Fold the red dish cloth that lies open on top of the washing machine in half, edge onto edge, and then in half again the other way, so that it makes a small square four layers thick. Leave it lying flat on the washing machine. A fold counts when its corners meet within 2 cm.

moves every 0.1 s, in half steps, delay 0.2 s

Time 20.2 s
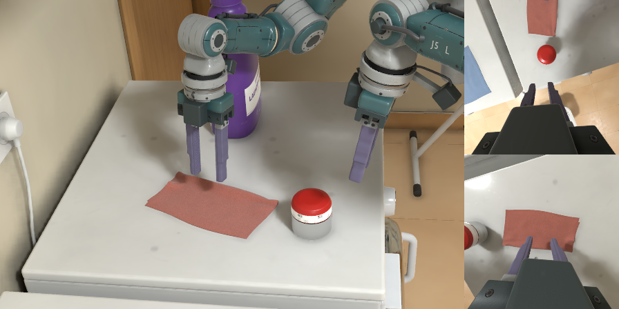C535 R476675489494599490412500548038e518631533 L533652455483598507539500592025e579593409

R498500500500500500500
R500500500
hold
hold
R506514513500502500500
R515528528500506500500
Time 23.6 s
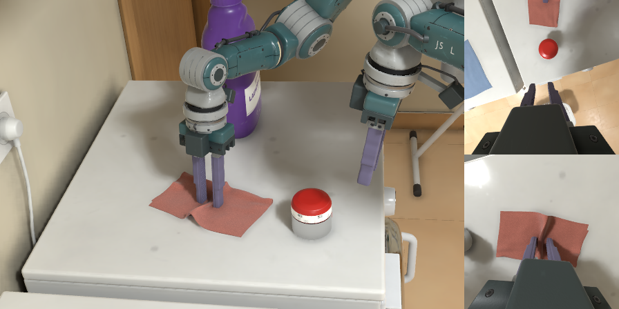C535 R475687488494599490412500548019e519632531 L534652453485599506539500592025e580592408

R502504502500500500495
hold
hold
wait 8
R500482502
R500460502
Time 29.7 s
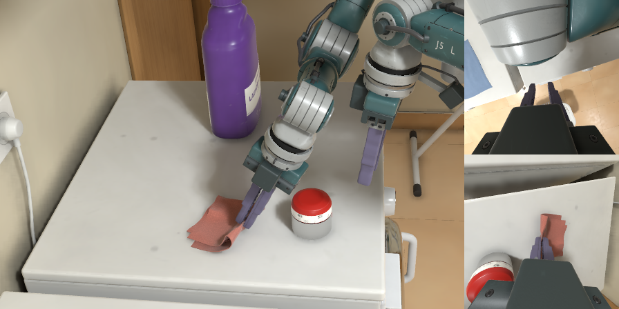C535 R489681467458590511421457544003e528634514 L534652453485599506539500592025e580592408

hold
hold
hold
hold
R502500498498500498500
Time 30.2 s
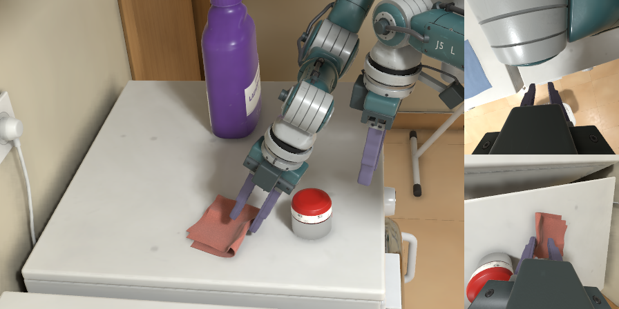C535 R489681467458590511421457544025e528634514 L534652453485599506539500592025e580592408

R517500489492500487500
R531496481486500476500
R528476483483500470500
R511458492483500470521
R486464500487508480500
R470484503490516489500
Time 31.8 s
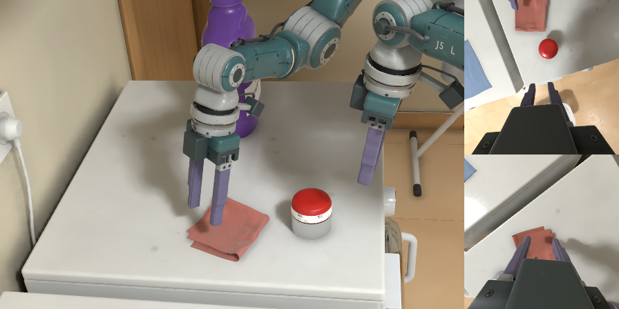C535 R474676466481597487439499579046e521628515 L534652453485599506539500592025e580592408

hold
R500500500
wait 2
R497512496500508502505
R493526493500518502500
R493530491500522500500
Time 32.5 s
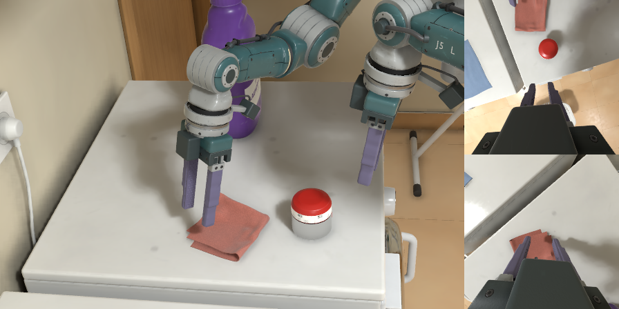C535 R472676466481597486442500581046e520628515 L534652453485599506539500592025e580592408

R493528491500520500500
R495528493500512500500
R497530496
R500524500
R500518502
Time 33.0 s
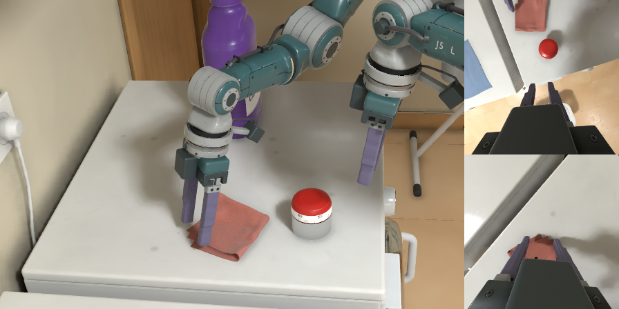C535 R470683464478597490455500590051e521626511 L534652453485599506539500592025e580592408

R500510500
hold
hold
R502504502
hold
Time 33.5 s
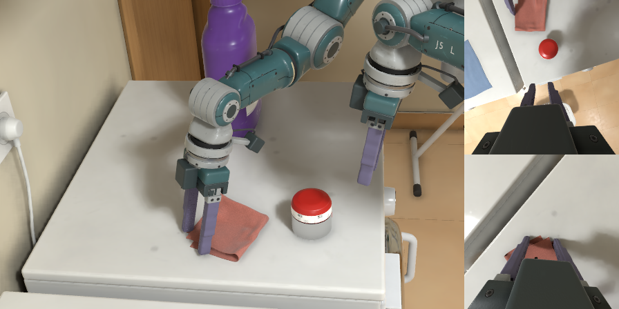C535 R470687464478597490456499590051e521626511 L534652453485599506539500592025e580592408

hold
R502504502500500500490
hold
hold
hold
hold
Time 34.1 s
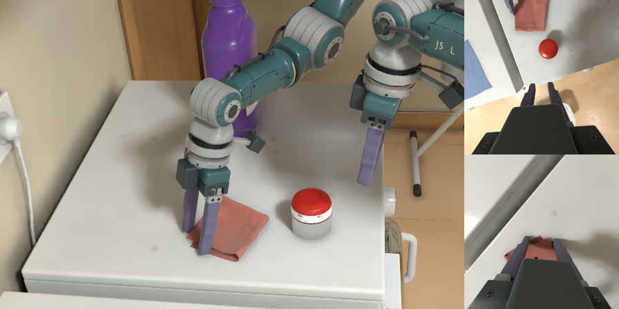C535 R470687464478597490456499590051e522627511 L534652453485599506539500592025e580592408

R502504500
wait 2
R502504500500500498490
R502504500500500498490
R502504500500500500490
hold
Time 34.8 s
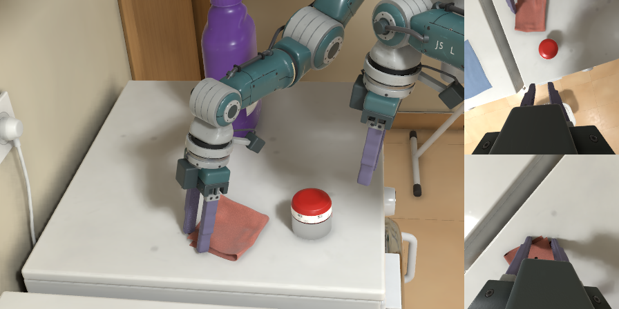C535 R470687464478597490456499590041e522626511 L534652453485599506539500592025e580592408

hold
hold
hold
hold
hold
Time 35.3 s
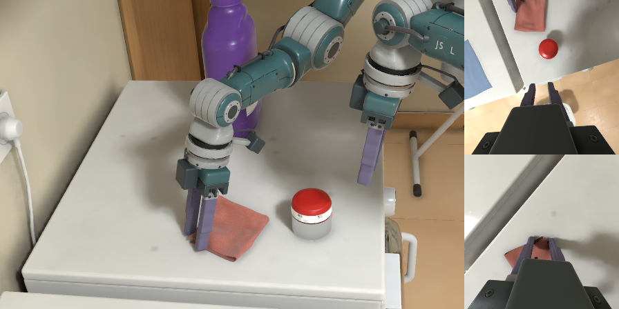C535 R470687464477597490456499590031e522626511 L534652453485599506539500592025e580592408

hold
R502492502500500498503
R502480502500500498515
R500468500
R500462500
R500474500
hold
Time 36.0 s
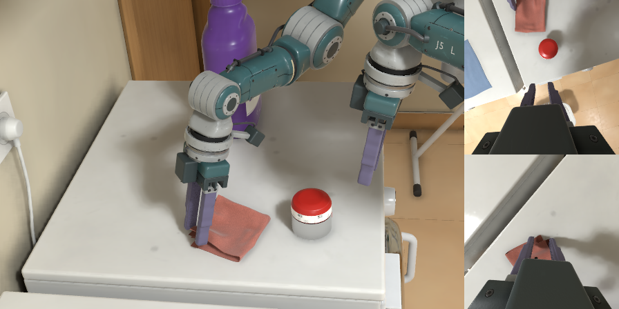C535 R470683465478597490456499590036e521626511 L534652453485599506539500592025e580592408

hold
hold
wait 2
R492508499500512500483
R486516498500522500500
R490518500500516500500
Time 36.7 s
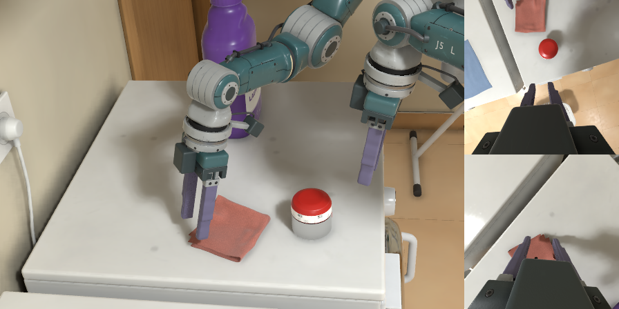C535 R470680465478597490456499590046e521626511 L534652453485599506539500592025e580592408

R496518501500506500500
R500518500
R500516498
R500516500
R500514500
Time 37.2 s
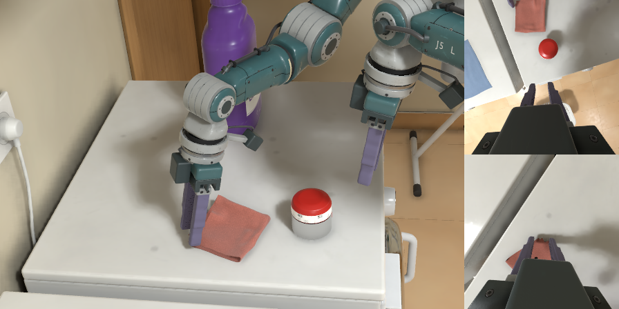C535 R468684464478597492466499594029e520624509 L534652453485599506539500592025e580592408

hold
R500504500
hold
hold
R500504502500500500490
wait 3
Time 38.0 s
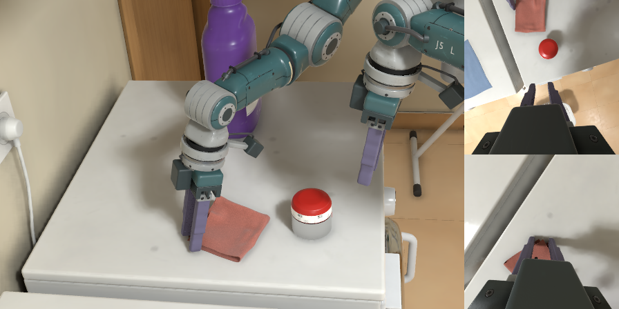C535 R468687464477597492465499594029e521624508 L534652453485599506539500592025e580592408

hold
hold
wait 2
R502494500
R502482500500500500520
R500468500
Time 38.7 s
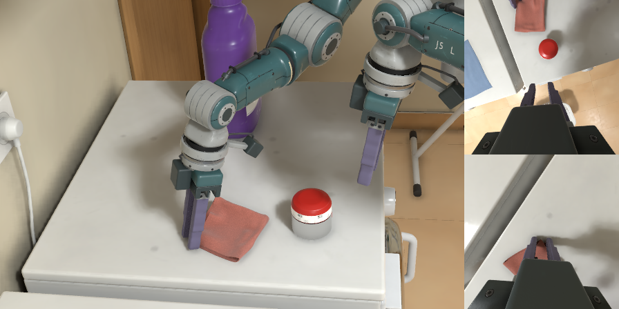C535 R468687464477597493465499594020e521624508 L534652453485599506539500592025e580592408

R500462502
R500472500
hold
hold
hold
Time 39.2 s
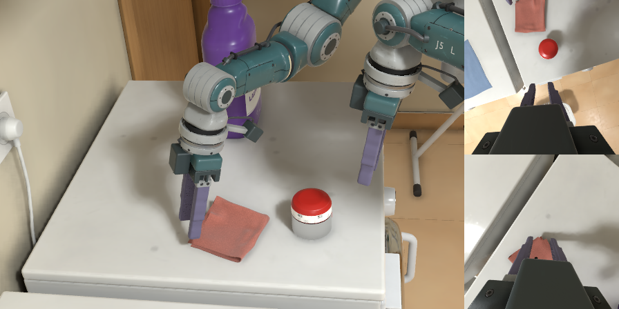C535 R468680464477597492465499594039e520624509 L534652453485599506539500592025e580592408

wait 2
R504504499498494500512
R508508501498488500500
R508514501500486500500
R508520501500488500500
R504522501500492498500
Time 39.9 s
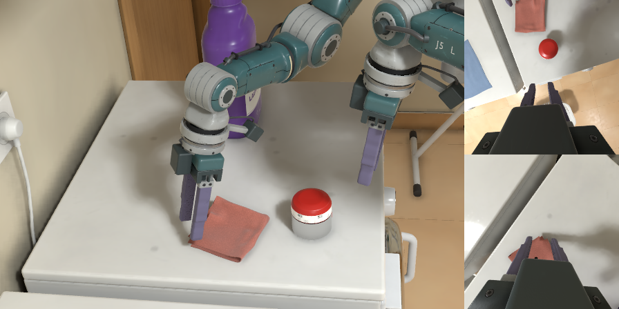C535 R469681464477597491462500592040e521625510 L534652453485599506539500592025e580592408

R502522502
R500520500
R500518500
R500510500
hold
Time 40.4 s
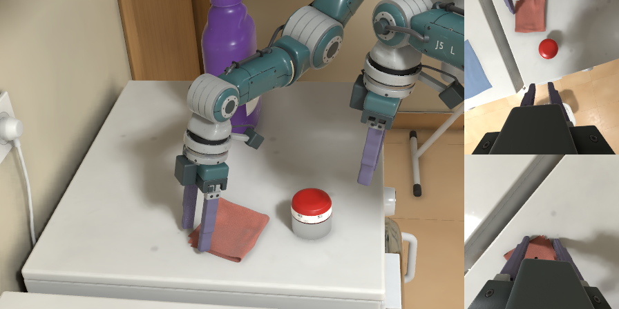C535 R470686464479597489456500590052e521626511 L534652453485599506539500592025e580592408

hold
R502504500500500500490
hold
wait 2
R500502502
R501502504502500502497
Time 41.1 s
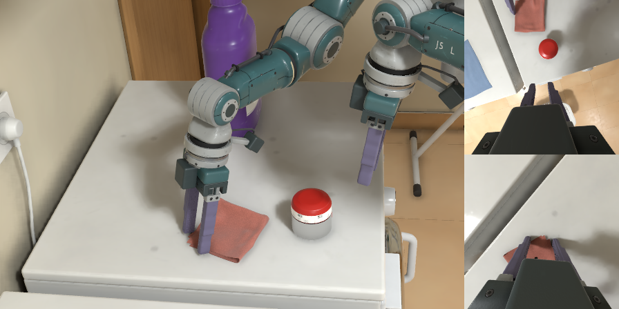C535 R470687464479597489456501590042e521626511 L534652453485599506539500592025e580592408

hold
R500504502500500500500
hold
hold
hold
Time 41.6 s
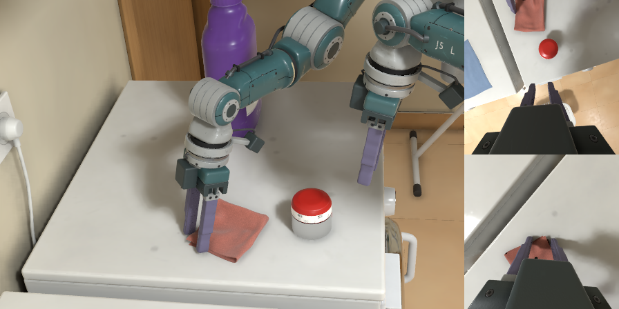C535 R470687464478597489455501589039e522627511 L534652453485599506539500592025e580592408

R500492502502502500503
R500478502502502500519
R500462500
R500454500
R500468500
hold
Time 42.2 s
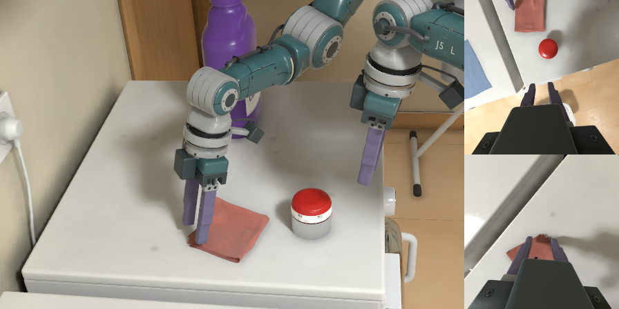C535 R470681464478597489456500590044e521626511 L534652453485599506539500592025e580592408

hold
hold
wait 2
R514488510502484498500
R527478520503470495500
R534478525503464493500
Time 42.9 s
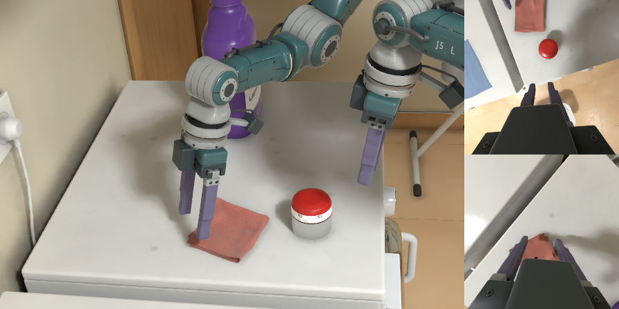C535 R470678464479597489455500589058e521626511 L534652453485599506539500592025e580592408

R534484525505464493500
R532488525505462493500
R532494523505462493500
R532500523507464495500
R534504523507464495500
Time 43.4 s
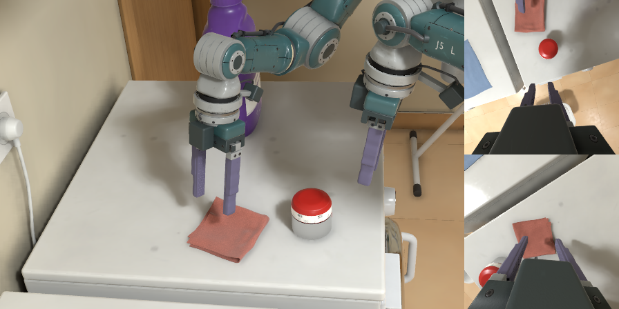C535 R479673471488598487428500569058e521630518 L534652453485599506539500592025e580592408

R534506523507464495500e498506529
R532506523507468495500
R519504515504480497500
hold
R500500500
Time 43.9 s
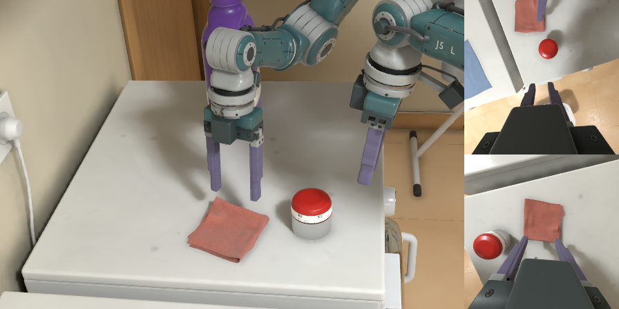C535 R488674477495599491410500544058e521632525 L534652453485599506539500592025e580592408

hold
R500504498
R497520496
R495538497
R498540500
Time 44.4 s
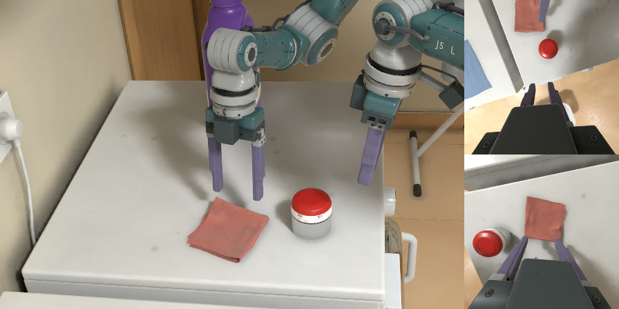C535 R488675477495599490410500543058e521632526 L534652453485599506539500592025e580592408

R499532504
R499524506
R499518506
R501512504
hold
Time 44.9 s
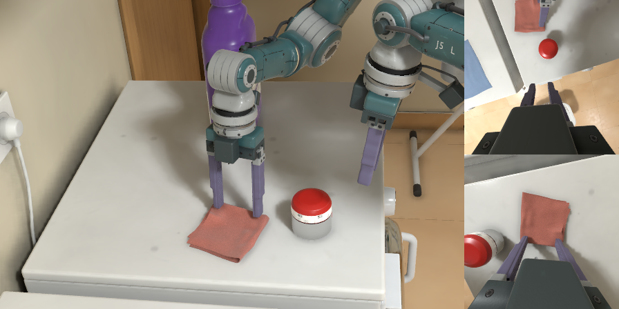C535 R487684477496599490410500543058e523634527 L534652453485599506539500592025e580592408

hold
hold
R498504500
R498508500
R500508500
R502506500
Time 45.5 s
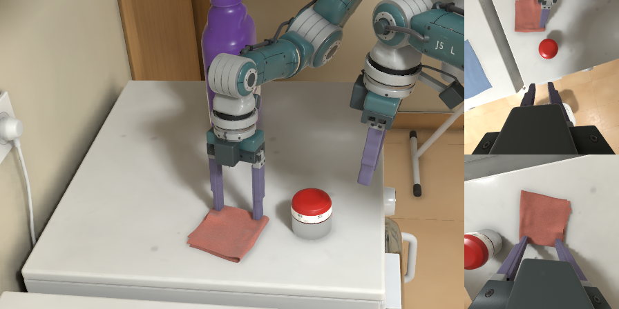C535 R487685478496599490410500543058e523634527 L534652453485599506539500592025e580592408

hold
R500500500
R500486500
R500470500
R499454494
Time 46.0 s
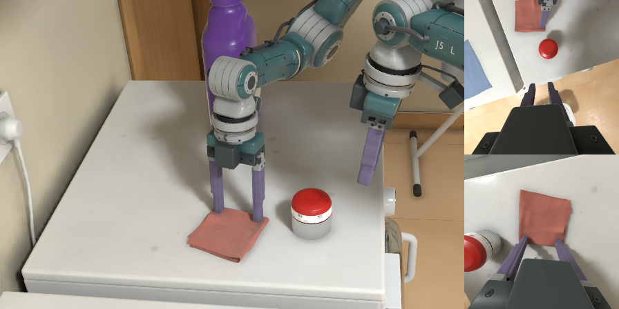C535 R487686478496599490410500543058e523634527 L534652453485599506539500592025e580592408

R498448490
R498464490
hold
hold
hold
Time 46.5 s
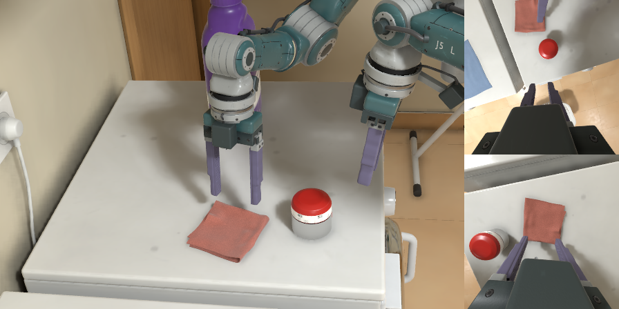C535 R487676476495599490410500543058e521632525 L534652453485599506539500592025e580592408

R494468491
R487436482498502500500
R480422475496502503500
R477426471496504503500
R475428468496504503500
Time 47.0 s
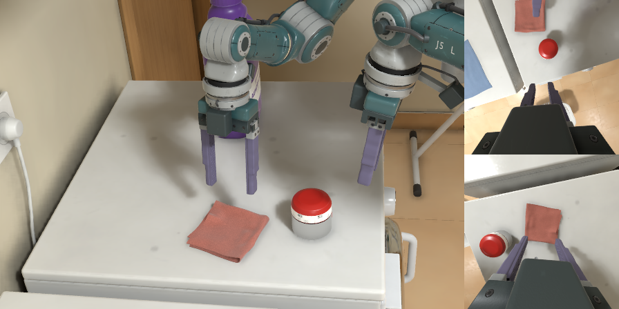C535 R485667474495599489410500544058e519629523 L534652453485599506539500592025e580592408

R475434468494504503500
R482460478
R495486493
hold
hold
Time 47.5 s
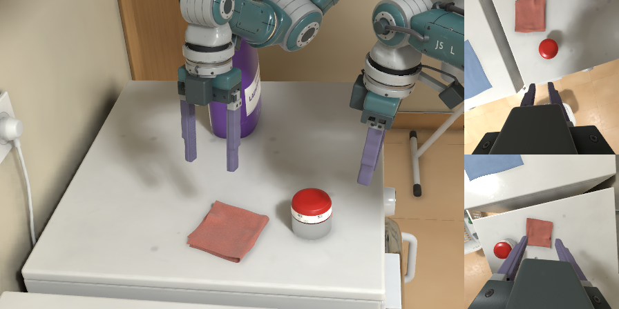C535 R480652467493599486411500546058e513619515 L534652453485599506539500592025e580592408

hold
hold
hold
hold
hold
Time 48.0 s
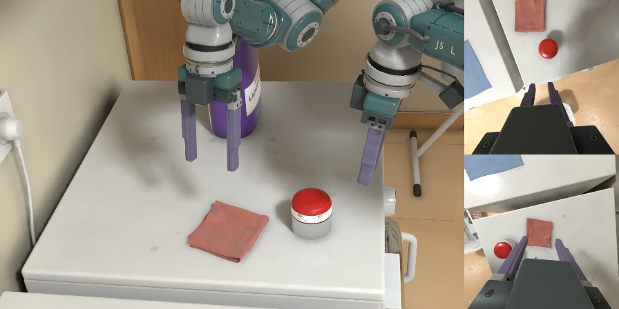C535 R480652467493599486411500546058e513619515 L534652453485599506539500592025e580592408

hold
hold
hold
hold
hold
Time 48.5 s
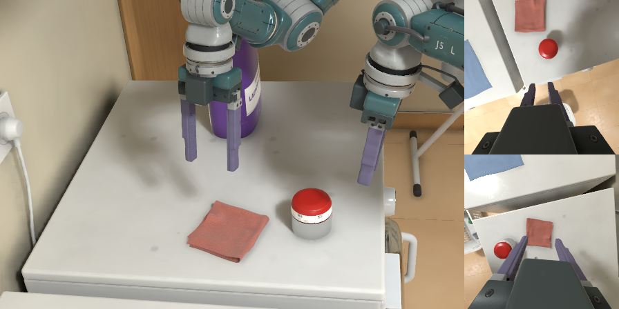C535 R480652467493599486411500546058e513619515 L534652453485599506539500592025e580592408

done
